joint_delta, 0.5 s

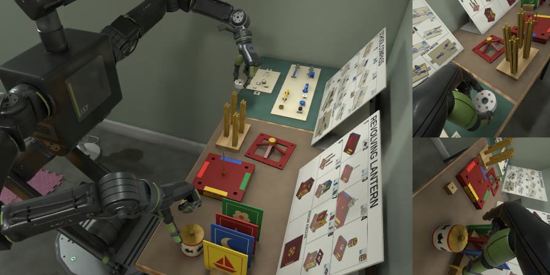R joints 83 65 -77 101 108 -56 -69, 518 -237 894, 47 1 -88, -1 100 0, 64, tips 15 -7 124, 15 100 125, 6 44 74, -10 40 66, -21 39 60. L joints -32 105 23 91 138 -55 -30, 445 388 890, -17 -29 -94, -87 49 0, 22, tips 15 -21 124, 15 -70 125, 6 -44 63, -10 -42 56, -22 -42 51. Torso joints 292. Base. Camera 747 -643 1540, -30 70 -65, 92 38 -2

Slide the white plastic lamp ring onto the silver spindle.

R499500500500500501500501t500501500i500500500m500500500r500500500l500500500 L631501471519471430592485t501490498i501509498m500500500r500500500l500500500 B500500500
